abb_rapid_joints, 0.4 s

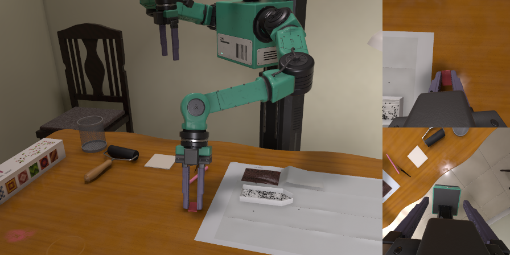R joints 104 13 -78 77 -80 108 -113, 388 31 282, 0 0 -100, 0 -100 0, 80. L joints 48 59 -59 80 51 -74 74, 534 456 14, 21 28 -94, 80 -61 0, 21. Torso joints 680. Camera 837 1106 513, -40 -83 -39, -89 45 -5
T_ROB_R: MoveAbsJ [103.9,13.2,-77.5,77.4,-79.7,108.0,-112.7], vmax, fine, tool0;
T_ROB_R: g_MoveTo 80.0;
T_ROB_L: MoveAbsJ [48.3,59.0,-58.9,80.3,51.3,-74.4,74.1], vmax, fine, tool0;
T_ROB_L: g_MoveTo 21.0;
Set_torso [680.1];

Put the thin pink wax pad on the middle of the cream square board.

T_ROB_R: MoveAbsJ [109.6,22.6,-84.6,84.6,-72.8,104.1,-115.0], vmax, fine, tool0;
T_ROB_L: MoveAbsJ [49.5,60.7,-57.8,91.0,51.4,-82.4,81.1], vmax, fine, tool0;
T_ROB_L: g_MoveTo 15.4;
